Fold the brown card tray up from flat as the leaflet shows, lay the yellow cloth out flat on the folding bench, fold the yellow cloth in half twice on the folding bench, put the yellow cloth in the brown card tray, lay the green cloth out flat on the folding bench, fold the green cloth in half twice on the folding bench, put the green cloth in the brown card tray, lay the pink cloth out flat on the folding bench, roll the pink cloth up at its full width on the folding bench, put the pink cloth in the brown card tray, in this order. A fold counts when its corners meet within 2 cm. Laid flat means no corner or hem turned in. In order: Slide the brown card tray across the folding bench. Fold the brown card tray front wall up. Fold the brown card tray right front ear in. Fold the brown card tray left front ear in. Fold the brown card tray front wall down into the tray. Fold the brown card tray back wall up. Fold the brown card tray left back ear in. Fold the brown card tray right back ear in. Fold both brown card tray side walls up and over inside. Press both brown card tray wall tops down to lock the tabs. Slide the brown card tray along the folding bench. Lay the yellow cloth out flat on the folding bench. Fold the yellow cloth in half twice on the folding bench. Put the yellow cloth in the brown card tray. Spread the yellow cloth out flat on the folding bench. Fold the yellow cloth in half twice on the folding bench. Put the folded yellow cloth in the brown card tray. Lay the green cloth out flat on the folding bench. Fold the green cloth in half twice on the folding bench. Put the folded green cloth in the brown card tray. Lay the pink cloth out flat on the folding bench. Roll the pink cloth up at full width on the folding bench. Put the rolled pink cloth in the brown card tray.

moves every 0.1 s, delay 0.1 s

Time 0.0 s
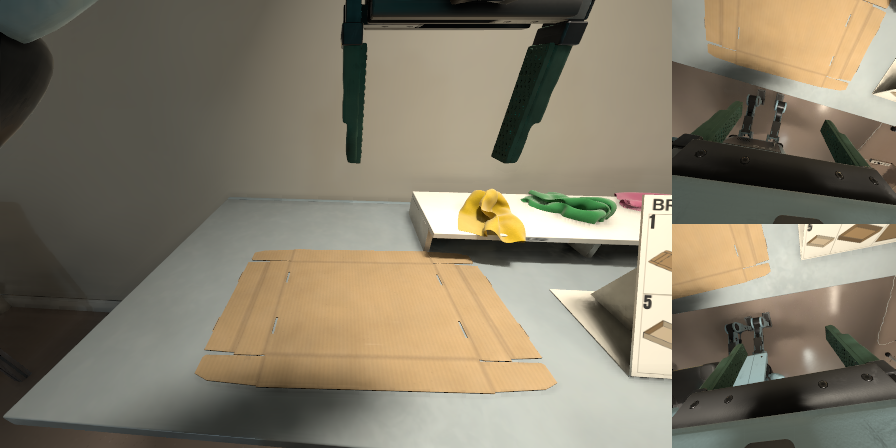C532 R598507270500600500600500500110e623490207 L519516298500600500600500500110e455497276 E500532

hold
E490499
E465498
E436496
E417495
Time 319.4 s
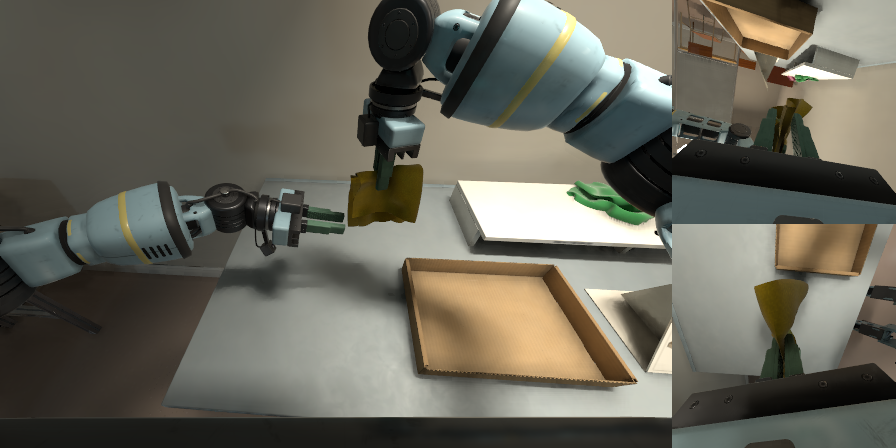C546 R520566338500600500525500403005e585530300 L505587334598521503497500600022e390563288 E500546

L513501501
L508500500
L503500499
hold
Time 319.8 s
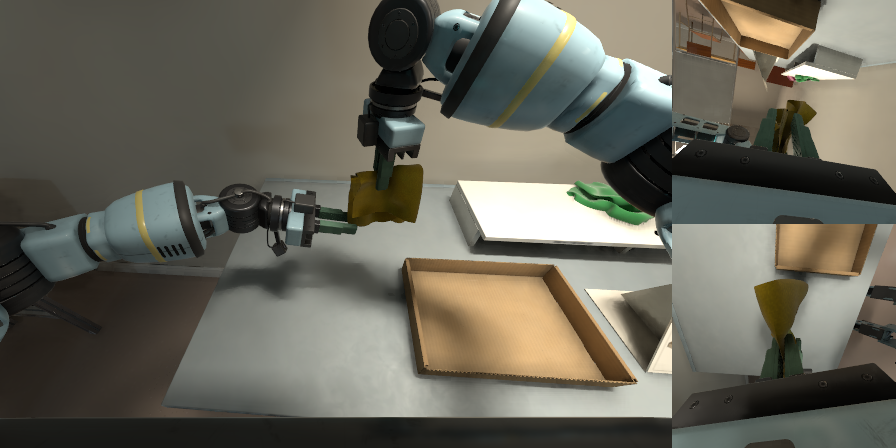C546 R520566338500600500525500403005e585530300 L510587334598521503497500600022e393563290 E500546

hold
L500500500500500500493
hold
hold
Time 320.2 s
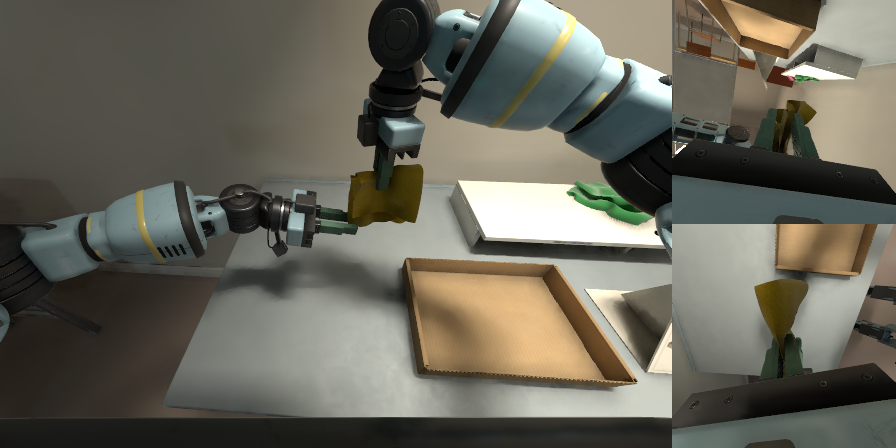C546 R520566338500600500525500403005e585530300 L510587334598521503497500600017e393563290 E500546

hold
L500500500500500500494
hold
L500500500500500500492
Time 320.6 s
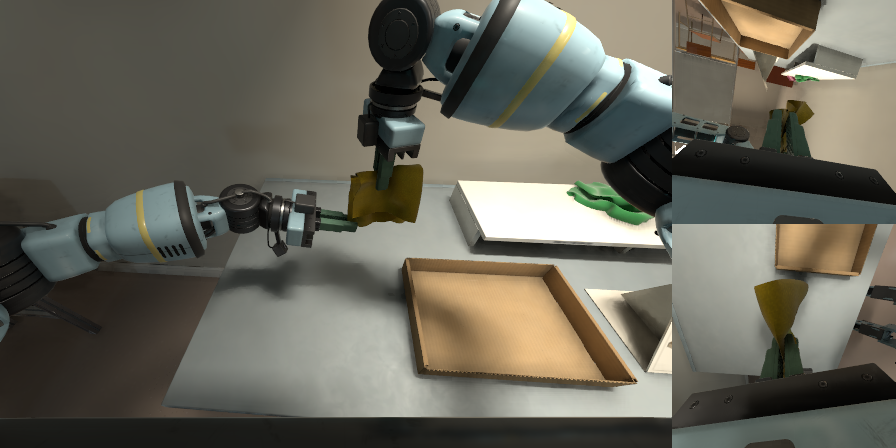C546 R520566338500600500525500403005e585530300 L510587334598521503497500600008e393563290 E500546

hold
hold
hold
hold
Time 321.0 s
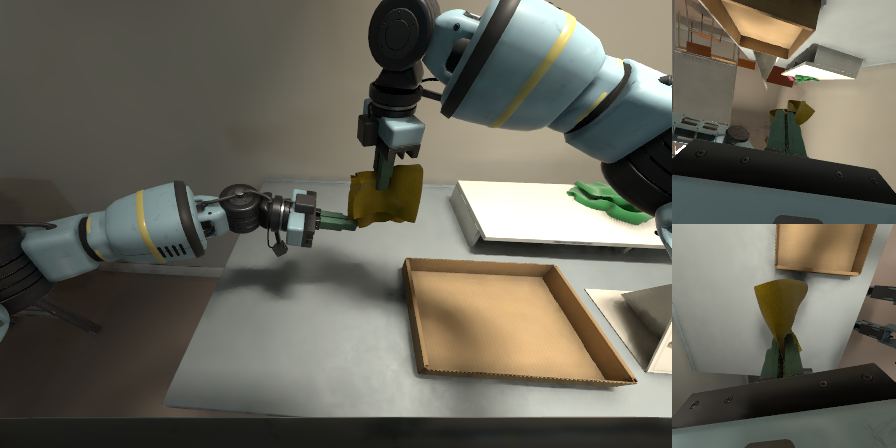C546 R520566338500600500525500403005e585530300 L510587334598521503497500600002e393563290 E500546

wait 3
R500499500500500500515
R501497500500500500525
R501496500e501493498
R501496500500500500525e501491498
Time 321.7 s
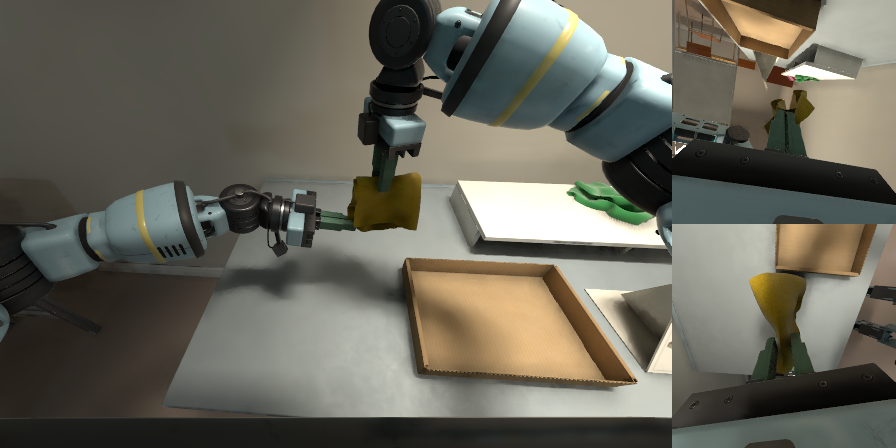C546 R520566338500600500525500403027e585530300 L510587334598521503497500600002e393563290 E500546

R501496500e500494499
R502496499500499500500 L498500500500500501500
R508491499500493500500 L492493501500501505500
R515491499500488500500 L485489501500501510500
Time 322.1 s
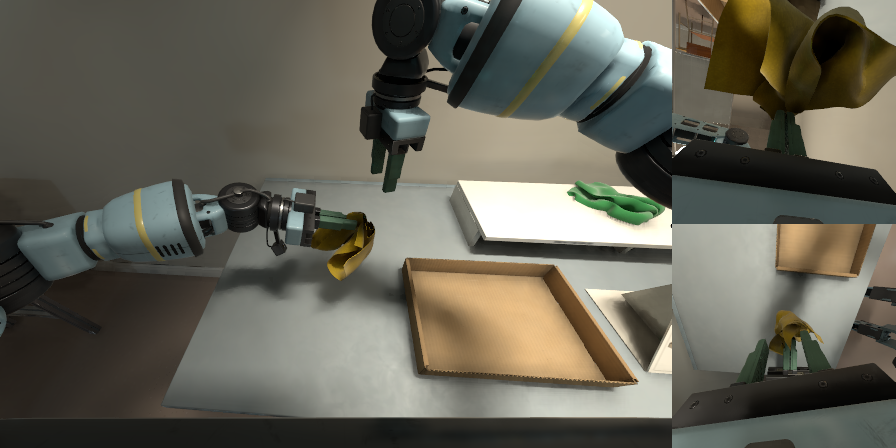C546 R521563337500600501527501404045e585527299 L510586334597522503497500600002e393562290 E500546

R518489500500485500500e513491493 L482485502500501512500
R518489500500485500500e513487492 L481485502500502513500
R518489500500485500500e512490493 L479485502500502513500
R517491500500485500500 L480487501500501513500
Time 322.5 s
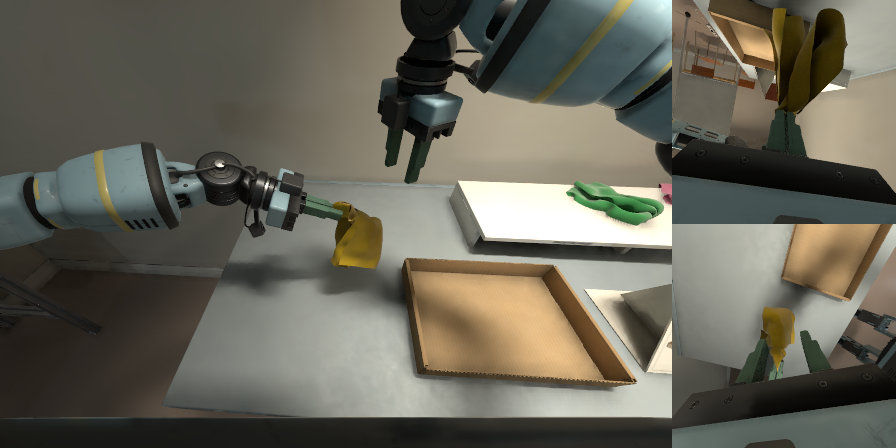C546 R529559338500600501547501412045e591523297 L501580335592540501499500600002e390546290 E500546

R512494499502485502500 L485482502501500513500
R509505498502484503500 L489483502501500514500
R507508498503484504500 L492481502502499515500e509456495
R507508499504484504500 L491480502503498515500e510456494
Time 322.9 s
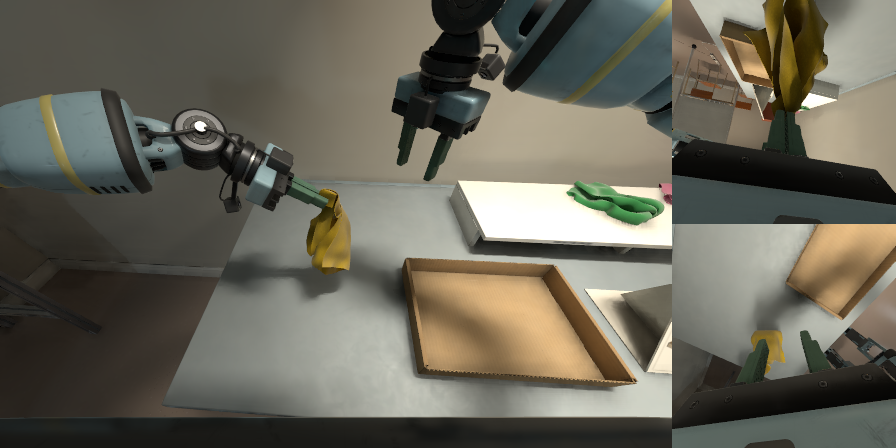C546 R534558337496600503567505426045e597524295 L495573336582557501500498600002e390531288 E500546

R507508498504484504500 L491480501503499515500e512460492
R506508498503484504500e516510494 L491481501503499515500
R506507499503484504500 L491480502503498515500
R506505499504484505500 L491478503503498515500
